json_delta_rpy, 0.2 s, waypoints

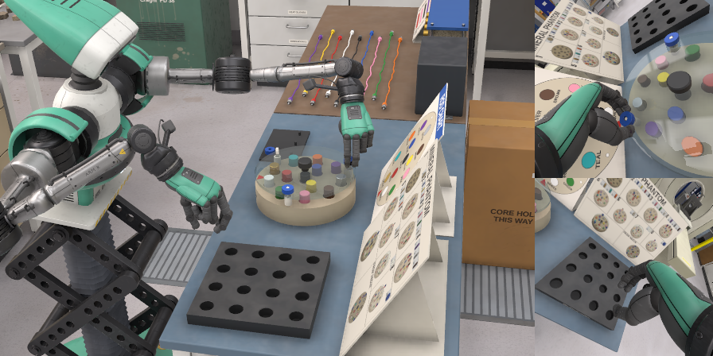R 434 -342 181, 0 0 -100, 100 1 0, 31, tips 15 24 124, 23 70 125, 6 70 125, -10 40 66, -22 39 59. L 670 95 97, 0 0 -100, -27 96 0, 22, tips 15 -27 124, 24 -65 125, 6 -65 125, -10 -40 60, -22 -40 54. Base. Camera 849 -1540 1039, -20 83 -52, 98 20 -5

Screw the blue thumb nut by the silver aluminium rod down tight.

{"right": {"position": {"x": -0.7, "y": 0.2, "z": 0.2}, "grip": 0.31, "thumb": {"thumb_x": 0.3, "thumb_y": 0.3, "thumb_z": 0.0}, "index": {"index_x": 0.0, "index_y": -0.1, "index_z": 0.0}, "middle": {"middle_x": 0.0, "middle_y": -0.2, "middle_z": 0.0}, "ring": {"ring_x": -0.1, "ring_y": 0.1, "ring_z": 0.0}, "little": {"little_x": 0.2, "little_y": 0.0, "little_z": 0.0}}, "left": {"position": {"x": -0.7, "y": 1.1, "z": -0.4}, "rotation": {"roll": 0.5, "pitch": -0.1, "yaw": 16.5}, "grip": 0.25, "thumb": {"thumb_x": 0.0, "thumb_y": 0.0, "thumb_z": -1.0}, "index": {"index_x": 0.0, "index_y": -3.0, "index_z": -1.0}, "middle": {"middle_x": 0.0, "middle_y": -3.0, "middle_z": -1.0}, "ring": {"ring_x": -0.1, "ring_y": -0.1, "ring_z": 0.3}, "little": {"little_x": 0.3, "little_y": 0.0, "little_z": 0.4}}, "base": {"forward": 0.0, "left": 0.1, "turn_left": 0.0}}
